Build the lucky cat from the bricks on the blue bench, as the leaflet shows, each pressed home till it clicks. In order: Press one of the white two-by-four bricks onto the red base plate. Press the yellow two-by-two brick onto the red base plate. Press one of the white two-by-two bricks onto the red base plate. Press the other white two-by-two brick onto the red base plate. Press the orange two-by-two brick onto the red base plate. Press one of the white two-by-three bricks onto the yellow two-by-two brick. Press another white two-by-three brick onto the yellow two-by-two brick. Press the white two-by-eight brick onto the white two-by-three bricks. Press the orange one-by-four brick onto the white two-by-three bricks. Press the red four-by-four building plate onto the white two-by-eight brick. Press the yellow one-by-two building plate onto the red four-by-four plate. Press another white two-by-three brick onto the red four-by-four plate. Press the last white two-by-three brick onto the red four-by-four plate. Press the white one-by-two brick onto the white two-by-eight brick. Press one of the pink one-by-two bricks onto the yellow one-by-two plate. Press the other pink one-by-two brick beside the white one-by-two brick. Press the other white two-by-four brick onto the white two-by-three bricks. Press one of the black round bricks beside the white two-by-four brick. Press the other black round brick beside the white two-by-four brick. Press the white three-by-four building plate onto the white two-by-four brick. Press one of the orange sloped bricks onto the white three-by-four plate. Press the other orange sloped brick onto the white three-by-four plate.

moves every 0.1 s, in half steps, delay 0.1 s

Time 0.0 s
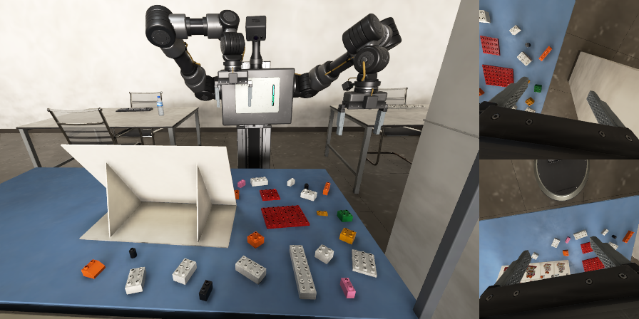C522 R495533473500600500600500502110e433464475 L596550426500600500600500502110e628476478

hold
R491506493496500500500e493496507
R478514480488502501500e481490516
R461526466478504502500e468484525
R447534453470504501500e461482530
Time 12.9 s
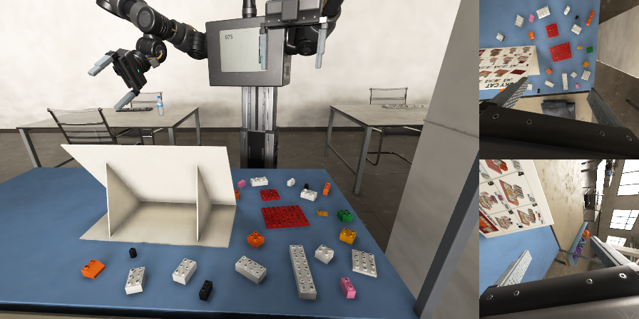C522 R405512412456553427492417445110e390439483 L530499386500600499593500463110e579426419

L490510482 B548500501
B546500501
B539500501
B526500500
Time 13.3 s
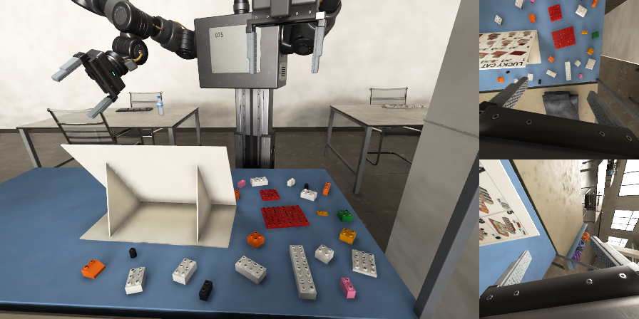C522 R396515389457554428492418443110e383440465 L521501364501600501593500463110e572427401

B511500501
B505500510
B508500525
R508494507 B514500541
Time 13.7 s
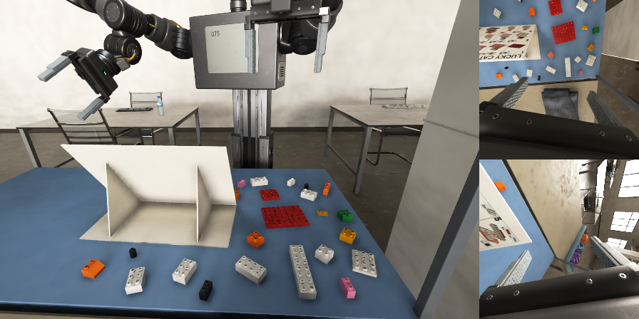C522 R398513386458553426493418444110e382439460 L523500363500600500593500465110e573426399

L503508487 B520501554
B525501564
R501512480 B526501568
B526501568
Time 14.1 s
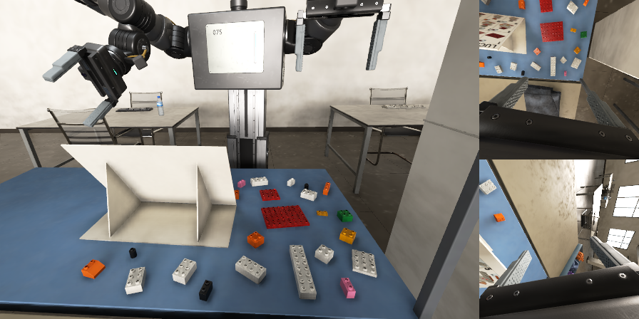C522 R419514359471554421503418443110e391439434 L547501358500600500598500481110e588427402

L505490517 B524501565
B520501554
B515501543
R493502497 L493500497 B510500527
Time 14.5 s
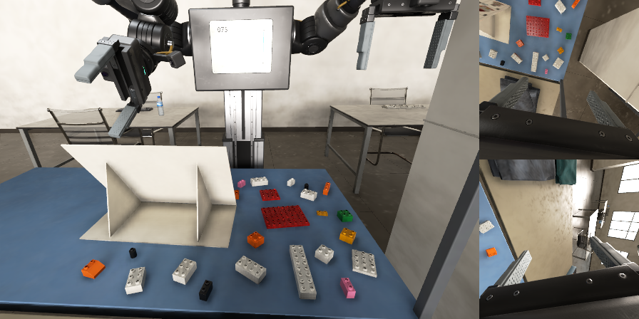C522 R451513337487553416514417445110e410439399 L576500361500600500600500500110e609427411

L493500495 B504500510
R490500503 L492498501
L493494507
hold
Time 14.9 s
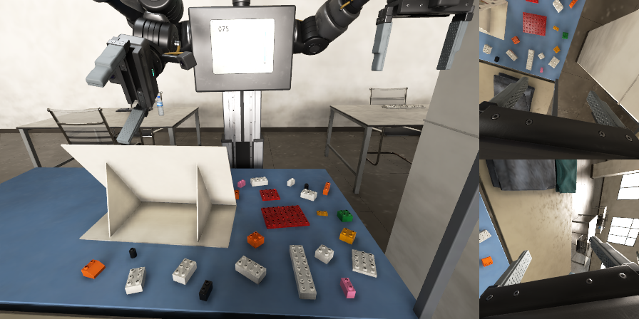C522 R453514334489554416515418445110e412440396 L578500360500600500600500502110e610427412

hold
R504502496 L504504496
hold
hold
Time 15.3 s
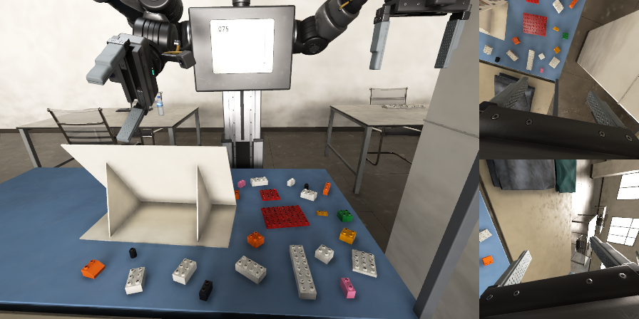C522 R453513334489553416515418445110e411440396 L578500360500600500600500502110e610427412

hold
hold
R500500504500500500460
R506502520506500499460e513480505
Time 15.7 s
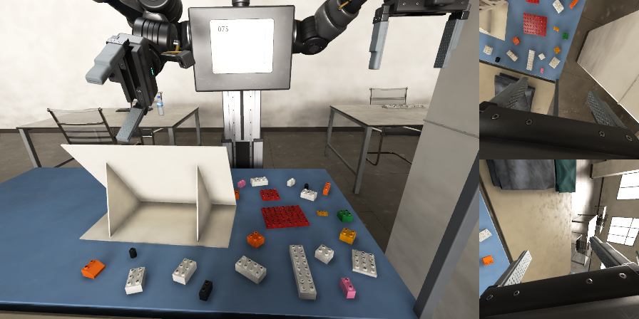C522 R452513335489553416515417445110e411439396 L577500360500600500600500502110e610427412

R512504543514500499460e523460510
R519506568522500496500e523456512
R521508588528500495460e526448518
R522510596530500495472e528444521
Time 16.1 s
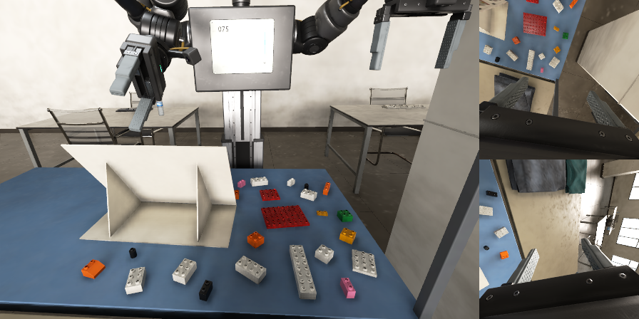C522 R456515348491565424513426434066e416430399 L578500360500600500600500502110e610427412

R522510596530500495500e522452522
R523510592529500493500e514464519
R525508590529500493500
R523506592532500495500
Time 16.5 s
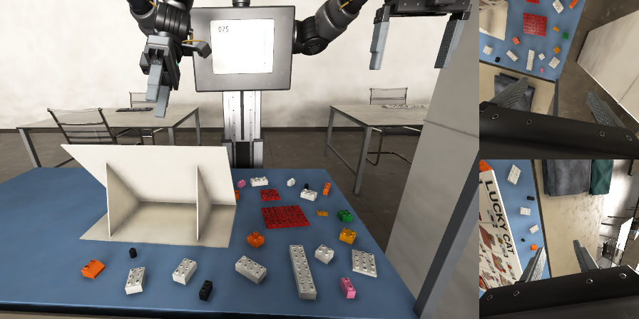C522 R460517368494579439510440421052e420422403 L578500360500600500600500502110e610427412

R523508594532498495500
R527514590530498495500
R530522583526498495500e524490500
R537536573522498496500
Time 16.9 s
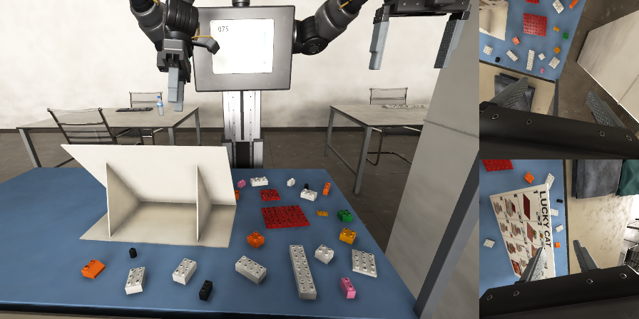C522 R465519386497590456510457410052e422419405 L577500360500600500600500502110e610427412

R545548566520498498500
R546556562518498498500
R546556560516496498500
R544554562516496498500
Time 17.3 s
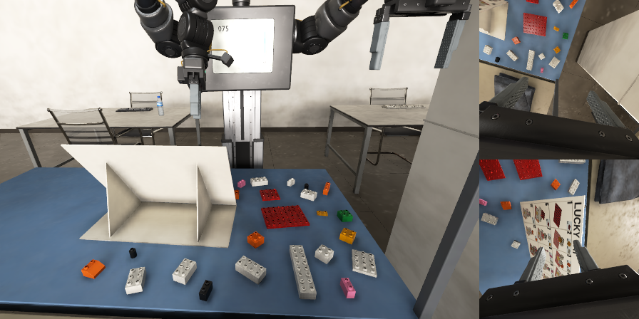C522 R475530400498595468511468406052e436425399 L578500360500600500600500502110e610427412

R544552562516496498500
R544552564516496498500e569540485
R545550564516498498500e569542487
R543550564516498498500e567548487
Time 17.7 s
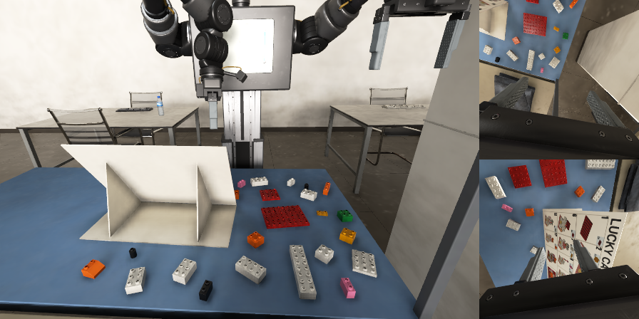C522 R484541413500598479513479403052e451433396 L577500360500600500600500502110e610427412

R545552566516496496500e563566484
R545554564516496498500e559574486
R546554562514498499500
R547554554510498499500
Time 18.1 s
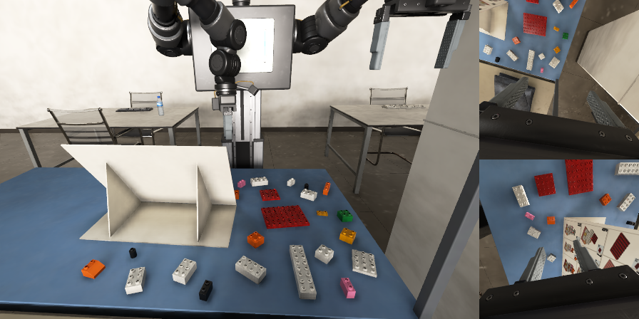C522 R493553427501599490515490402052e465448393 L577500360500600500600500502110e610427412

R549556547508498499500
R553556545506498499500e555586505
R555556545506500499500e553588511
R555558545506500499500e554582517
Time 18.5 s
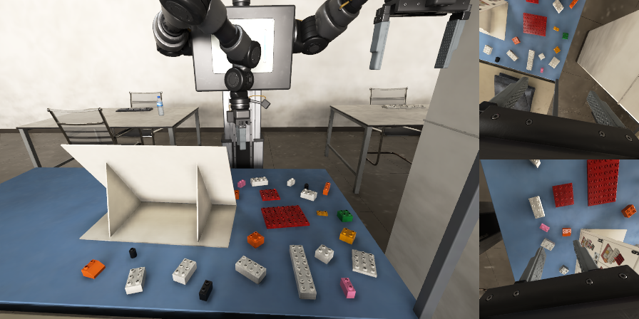C522 R504565437501600495516495401052e478464395 L578500360500600500600500502110e610427412

R552558543504498502500e550584521
R551558545504498502500e530616519
R551556545504500500500e512644523
R540542536504500500500e502626524
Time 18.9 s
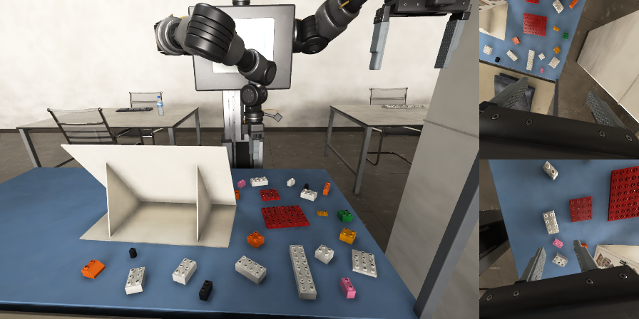C522 R514576445500600498517498401052e484480398 L578500360500600500600500502110e610426412

R526530524e500586522
R513516511500500498500e499542512
R504506504500500498500
R500500500
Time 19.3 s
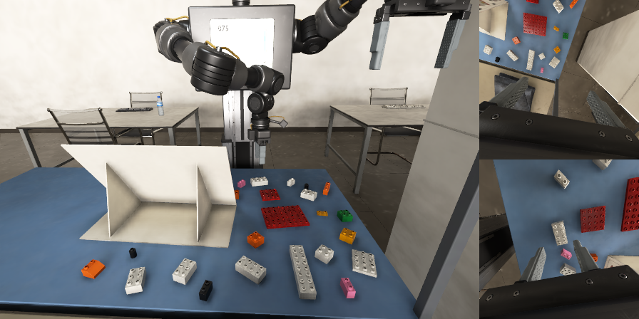C522 R519581449500600500517500401052e485499403 L577500360500600500600500502110e610426412

hold
hold
hold
R498512500
R498526500
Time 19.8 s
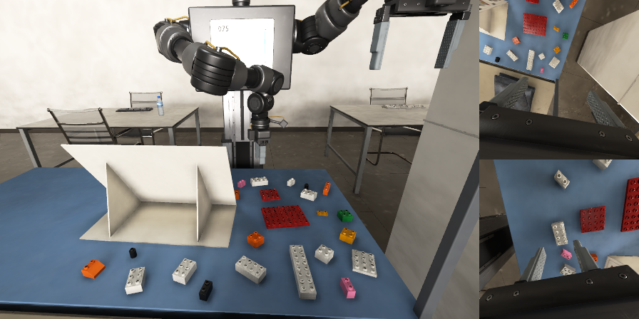C522 R519581449500600500517500401052e484499403 L578500360500600500600500502110e610427412

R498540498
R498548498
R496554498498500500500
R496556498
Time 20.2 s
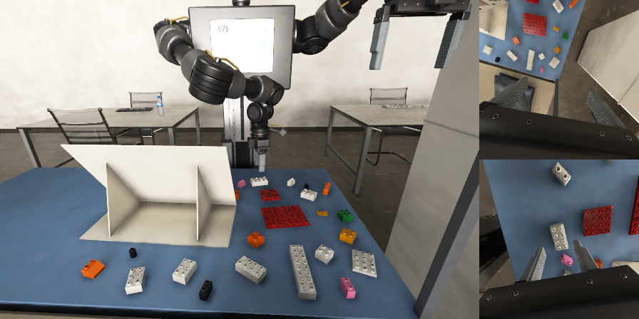C522 R518592449500600500517500401052e482507404 L578500360500600500600500502110e610427412

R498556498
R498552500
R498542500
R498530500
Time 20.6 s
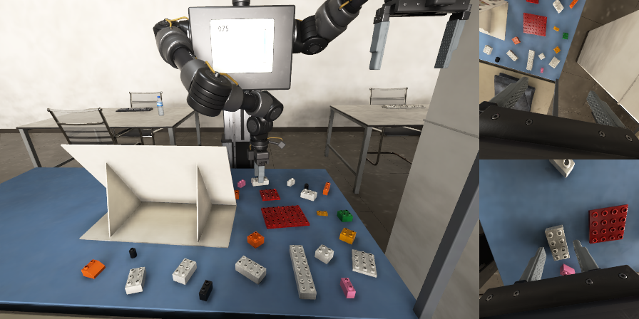C522 R518603449500600499517499401052e480514407 L578500360500600500600500502110e610427412

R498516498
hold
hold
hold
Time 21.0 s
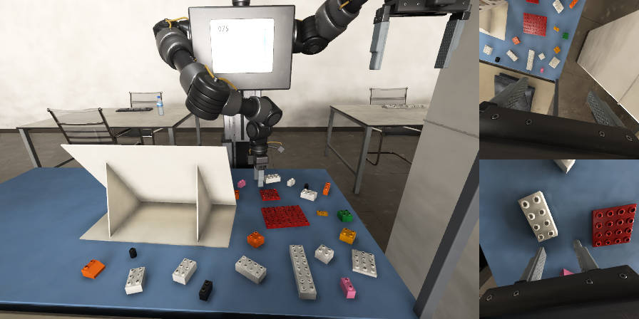C522 R518605449500600499517499401052e479515407 L578500360500600500600500502110e610427412

hold
hold
R500492500 L500492500
R500476500e506474497 L500476500e498480500
R500460502e506458499 L498460500e498462500
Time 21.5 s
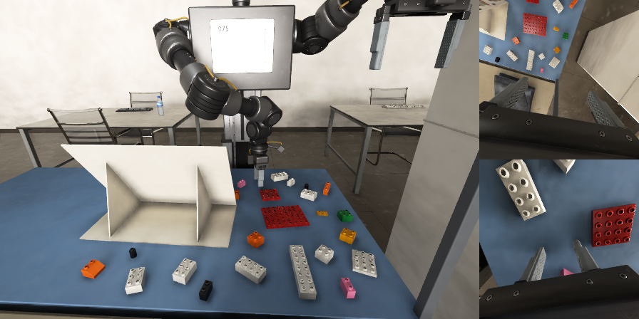C522 R518604448500600499517499401052e480513407 L578499360500600500600500502110e610425412

R500450502e504450500 L498450502e498452500
R500452502e502454500 L498452502e500454500
R500460500e500458500 L500458500e500458500
R500470500e498466504 L500470498e504464498
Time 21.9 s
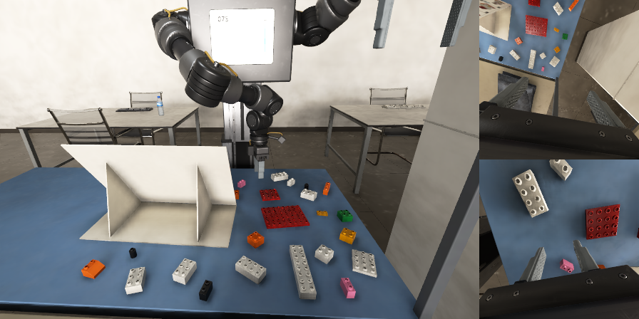C522 R518594449500600499517499401052e480503406 L577489360500600500600500502110e609415412

hold
L500498500
hold
hold
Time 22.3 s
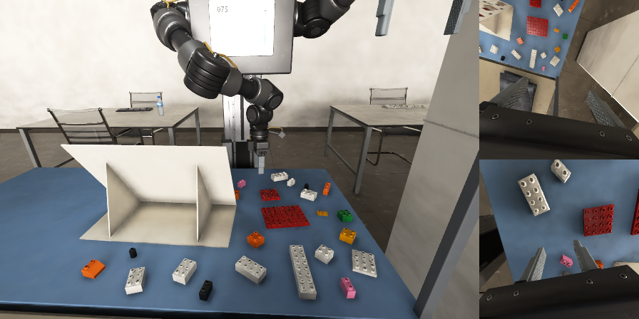C522 R518591449500600499517499401052e480501407 L577486360500600500600500502110e610413412

hold
R490496499500504500500 L499514514500506500460e511498507
R481492496500506500500 L499530528500512500460e519496514
R469486491500510500500 L498548542500518500460e528496519
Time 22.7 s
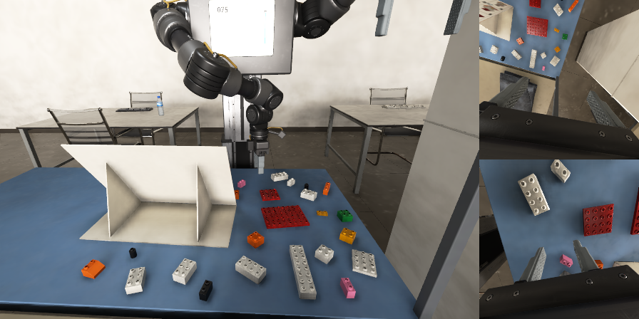C522 R516591448500600499515499401052e478501406 L577488362500600500600500499105e612413413

R463484488500512500500 L499560552500522500460e534506517
R458482486500512500500 L498568559500524500467e537520512
R461482488502512500500e476476476 L496568557500524500500
R461482488502514500500e482464476 L496566557500524502500
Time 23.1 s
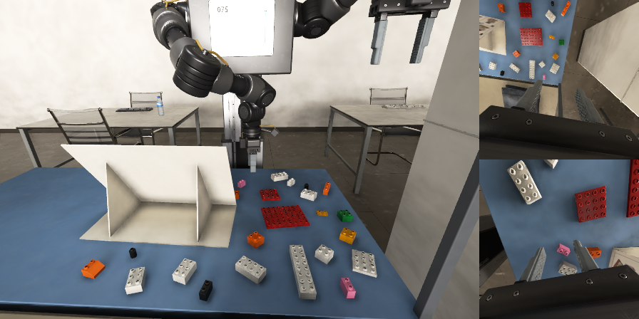C522 R509587446500600499507499400052e472498401 L577501373501600500599499483050e619416416

R459482488500514500500e478468478 L496568557500524502500
R459482488500512502500 L498568557500524500500e528544495
R459482488500512502500 L498566557500524500500
R459484488500514500500 L495564555502524500500
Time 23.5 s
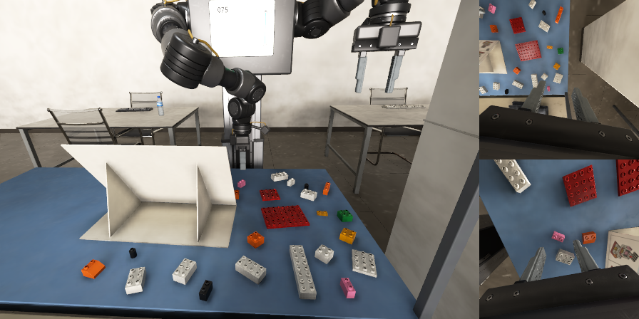C522 R500583443500600500497500400052e466492397 L576516385500600499594499466050e624425415

R461486488500514500500 L495566553502524500500
R459490488500516500500 L495570555500524500500
R457494488502518500500 L497574555500524500500
R459496490502518500500 L495568555500524502500
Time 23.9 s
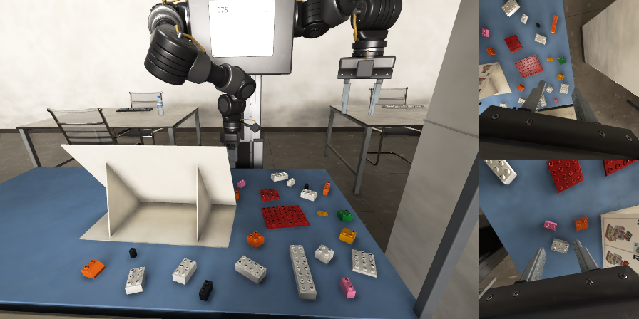C522 R492581441500600500486500401052e457491394 L575531396501600500587499450050e626435413

R461496490500516500500 L490564557500522502500e494542482
R461494490500516500500 L480558560500522500500e479540474
R459492490500518500500 L470556563500522500500e464546465
R459494490500518500500 L464552562500520500500
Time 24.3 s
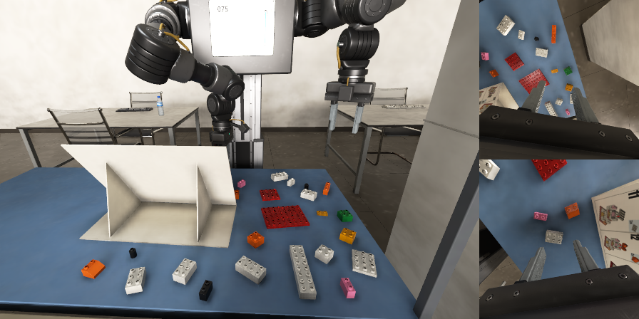C522 R483580438500600500473501404052e448490392 L572544409500600500577500436050e623444407

R459494488500516500500 L464550560500520500500
R459496488500516502500 L466554562500522500500
R461494488500518502500 L466556564500522500500
R463494490500518500500 L466554564500520500500
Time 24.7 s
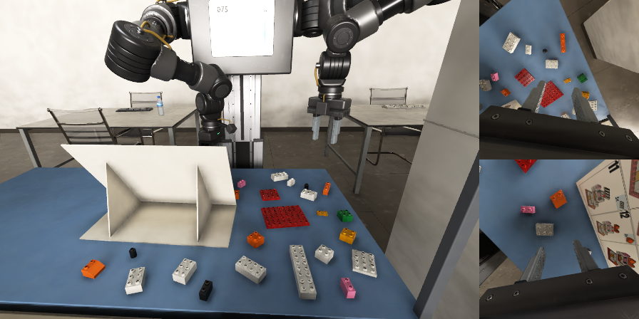C522 R476578436500600500463500407052e440488391 L565554420500600500567500426050e614454401

R461494488500518500500 L464554566500520500500
R459494488500516500500 L464554564500522500500
R459496488500516500500 L466556564500522500500
R461496488500516500500 L470554559500520500500
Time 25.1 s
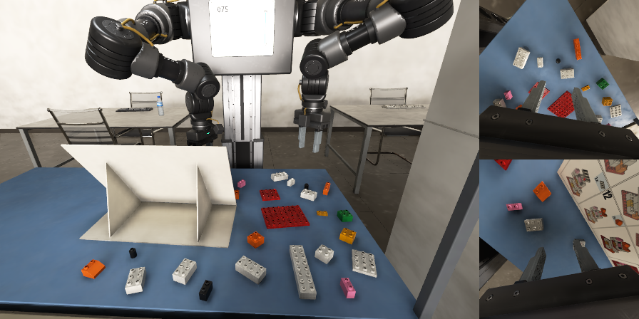C522 R466577433500600500450500413052e426486391 L557567435500600500553500415050e593476394

R461496490500518500500 L470552559500520500500
R461496492500518500500 L466552558500520500500e408576509
R461496494500516500500 L459550556500518500500e405572515
R459498496500516500500 L455548557500516500500e404572524
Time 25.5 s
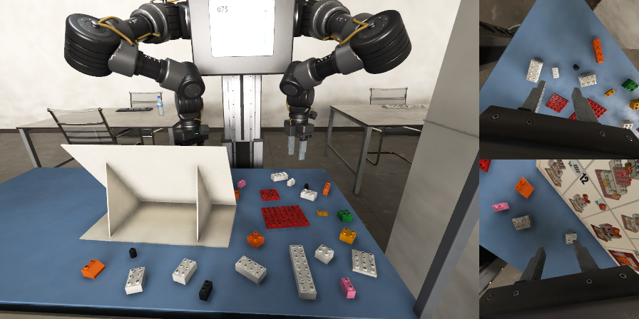C522 R459576431500600500441500420052e417485392 L551577446500600500542500409050e579489394

R461500496500516500500 L455546553500514500500e408566529
R470500497500514500500e455502516 L464538542500512500500e430550527
R480500498500510500500 L475528529500508500500
L487514515
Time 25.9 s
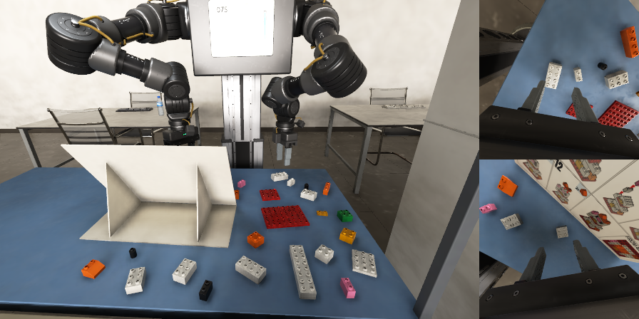C522 R451576430501600500431501427052e404484396 L541588457500600500531500405050e559504401

hold
hold
R500500500 L502500500
L500502500
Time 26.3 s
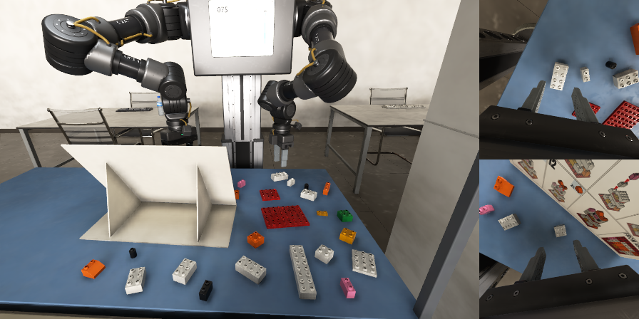C522 R450576430500600500430501428052e403484396 L540589458500600500531500405050e558504401

L498512502
L498522502
L500536502
L500544500500500502500e564540520
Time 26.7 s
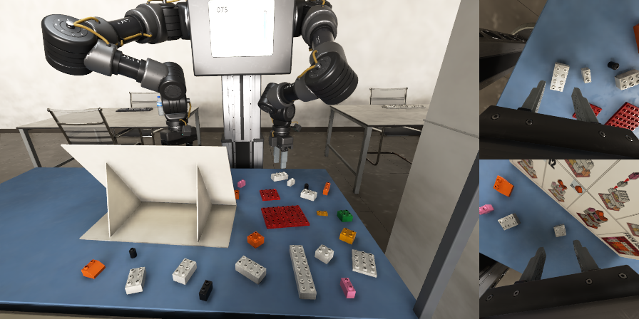C522 R450576430500600500430501428052e403484397 L540591459500600500531500405050e560506402

L500548498e579548528
L500548500e576548535
L502538500e555538531
L502524500500500500500e538526522
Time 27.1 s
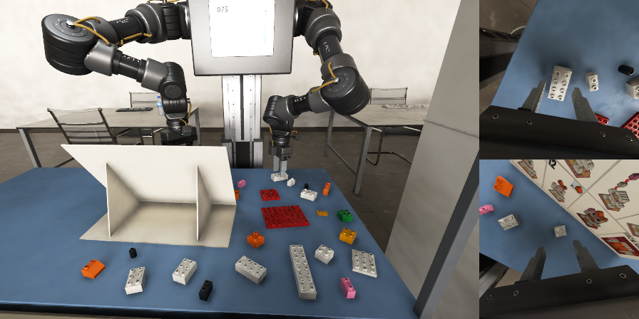C522 R450576430500600500430501428052e403484397 L540601458500600500531500405050e573516408

L500512500
hold
hold
hold
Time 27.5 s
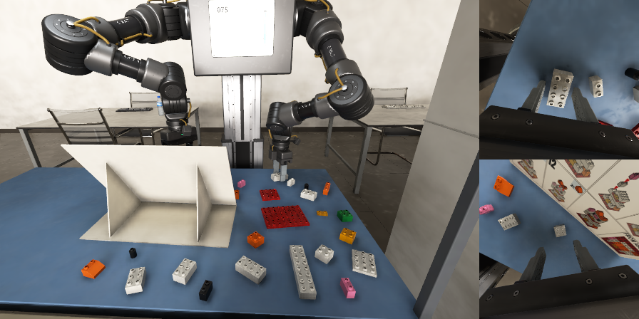C522 R450576430500600500430501428052e403484396 L540605458500600500531500405050e578519411

L502500500500500500460
L500500500500500500460
L500500500500500500460
L500500500500500500466
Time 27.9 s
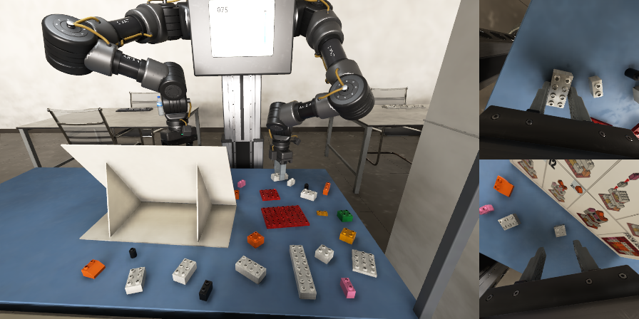C522 R450576430500600500430500428052e403484396 L540605458500600500531500405031e578519411

hold
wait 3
L500480498
L499460494
L498450482
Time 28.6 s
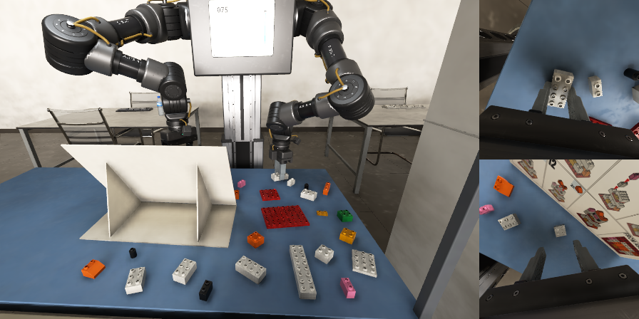C522 R450576430500600500430500428052e403484396 L540602458500600500531500405030e577517409

L497450466500502500500
L495462446500506500500
L495480428500508500500
L492488416500508500500
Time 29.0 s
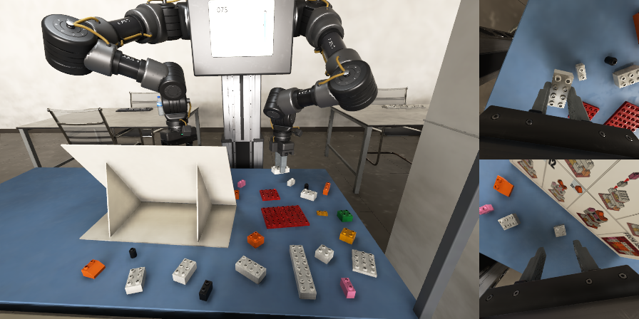C522 R450576430500600500430501428052e403484396 L539593451500600500529500404030e576510404

L490490417500508500500e534452479
L490490417500508500500e528454481
L492490416500510500500e527458485
L494494414500510500500e525462487
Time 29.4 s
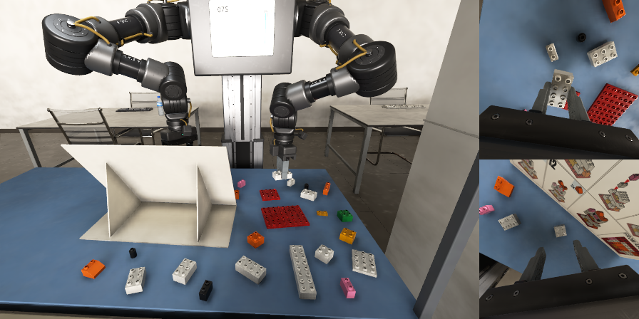C522 R450576430500600500430500428052e403484397 L538591431500600500522500402030e585498399

L492498418500508502500e517470490
L492502416498506502500
L492506414498508500500
L492506414500508500500
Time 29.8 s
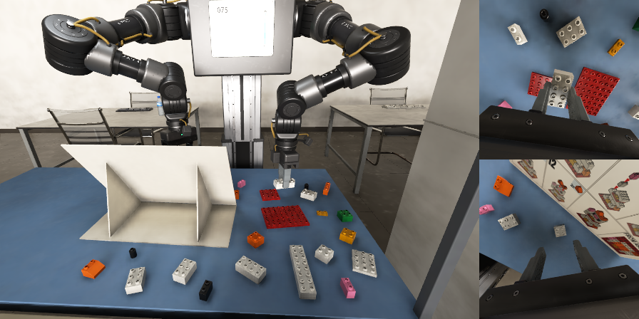C522 R450576430500600500430500428052e403484396 L536591414499600500516500401030e588492397

L492506416500508500500
L492512420498506500500
L493522428498506500500e480496496
L495528448
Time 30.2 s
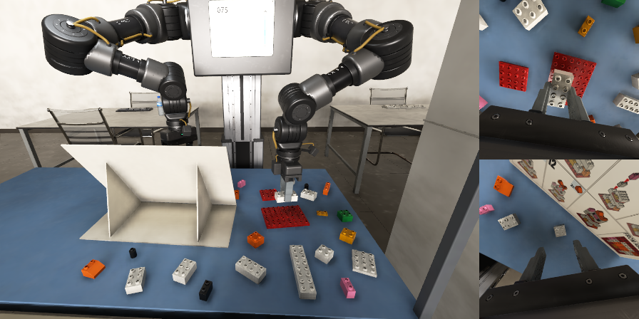C522 R450576430500600500430500428052e403484396 L535593396500600500511500401030e585490396

L499528468
L499518488
hold
hold
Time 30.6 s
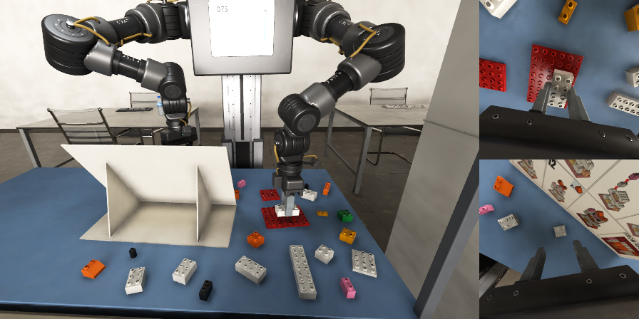C522 R450576430500600500430501428052e403484397 L534598390500600500510500400030e583492396

hold
L498506500
L496512500502500500500
L498516500
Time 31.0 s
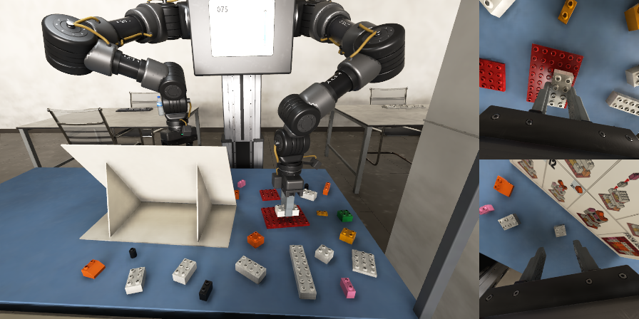C522 R450576430500600500430501428052e403484397 L534598390500600500510500400030e583492396

L498516500
hold
hold
hold
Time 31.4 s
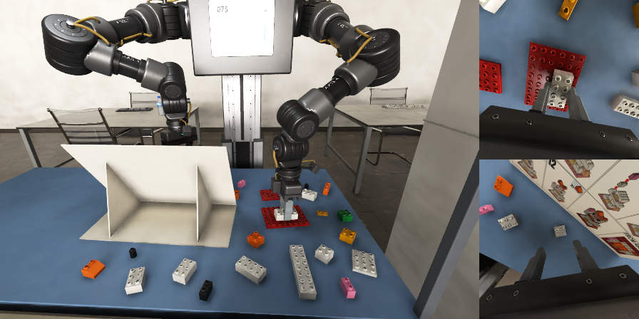C522 R450576430500600500430501428052e403484397 L533601390500600501510501400030e582495397

L500502500
L500504500
L500504500
L500504500
L500504500
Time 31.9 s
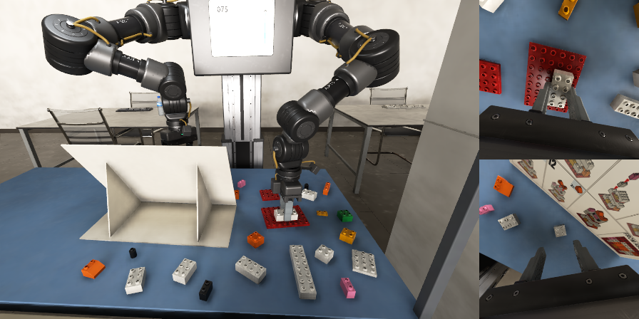C522 R450576430500600500430501428052e403484397 L533602390500600501510501400030e582495397

L500504500
L500506500
hold
L500508500
